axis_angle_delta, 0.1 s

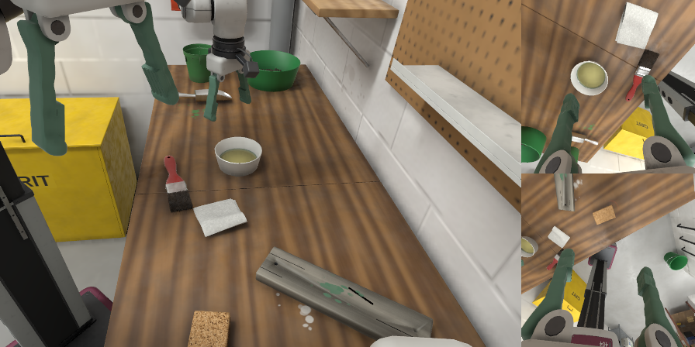R 525 41 440, 0 0 -100, 0 -100 0, 100. L 320 430 223, -1 0 -100, -4 -100 0, 100. Camera 788 -106 594, -45 65 -62, 80 60 5

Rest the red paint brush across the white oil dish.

right position: 0.0 0.0 0.0
left position: -1.8 -2.4 -2.4; rotation: -0.10 0.27 -0.96 7.3; gripper: 8.0
